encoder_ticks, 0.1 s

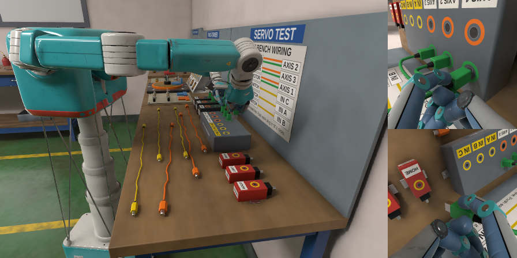R joints 84 39 -74 42 122 -78 -24, 625 -189 1025, 0 52 -85, 76 55 34, 0, tips 0 26 79, 18 0 126, 0 19 126, 15 0 93. L joints 60 49 -62 62 127 -55 -27, 600 207 930, 19 -75 -63, -80 25 -54, 0, tips 0 -25 79, 11 0 123, 0 -14 124, 14 0 93. Torso joints 481. Base. Camera 547 -887 1256, -8 92 -39, 100 9 0
3004,2491,1202,2529,3438,1159,1775,0,0,26,79,18,0,126,0,19,126,15,0,93,2728,2602,1344,2754,3492,1426,1736,0,0,-25,79,11,0,123,0,-14,124,14,0,93,481,0,0,2048

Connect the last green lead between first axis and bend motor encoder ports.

3005,2488,1202,2523,3438,1157,1773,0,0,23,84,6,0,121,0,6,121,19,0,83,2724,2594,1342,2741,3490,1422,1730,0,0,-23,85,4,0,120,0,-3,119,18,0,84,481,0,0,2048
